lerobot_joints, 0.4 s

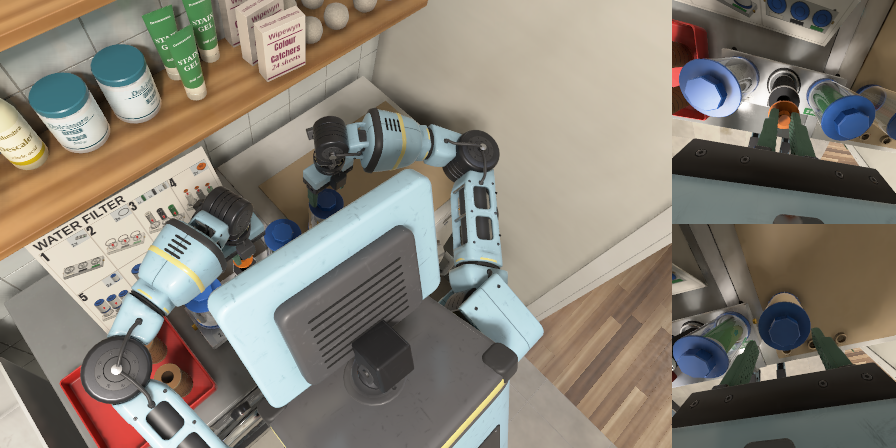R joints 129 48 -89 102 -79 99 -125, 497 -251 199, 0 0 -100, -2 -100 0, 74. L joints 137 12 -97 87 111 -89 72, 488 6 213, 0 0 -100, -2 -100 0, 16. Torso joints 415. Base. Camera 85 157 1164, 31 -34 -89, -66 -75 6
{"right_j1.pos": 129.3, "right_j2.pos": 48.3, "right_j3.pos": -89.3, "right_j4.pos": 101.8, "right_j5.pos": -78.7, "right_j6.pos": 98.7, "right_j7.pos": -124.6, "right_grip.pos": 68, "left_j1.pos": 137.0, "left_j2.pos": 12.1, "left_j3.pos": -96.9, "left_j4.pos": 86.5, "left_j5.pos": 111.0, "left_j6.pos": -89.1, "left_j7.pos": 72.1, "left_grip.pos": 15, "t1.pos": 415.5, "forward.pos": 0.0, "left.pos": 0.0, "turn_left.pos": 0.0}

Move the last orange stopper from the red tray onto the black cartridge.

{"right_j1.pos": 129.3, "right_j2.pos": 48.2, "right_j3.pos": -89.3, "right_j4.pos": 101.8, "right_j5.pos": -78.7, "right_j6.pos": 98.7, "right_j7.pos": -124.5, "right_grip.pos": 68, "left_j1.pos": 135.1, "left_j2.pos": 12.6, "left_j3.pos": -97.7, "left_j4.pos": 88.0, "left_j5.pos": 109.2, "left_j6.pos": -87.3, "left_j7.pos": 72.6, "left_grip.pos": 0, "t1.pos": 415.4, "forward.pos": -0.1, "left.pos": 0.0, "turn_left.pos": 0.0}
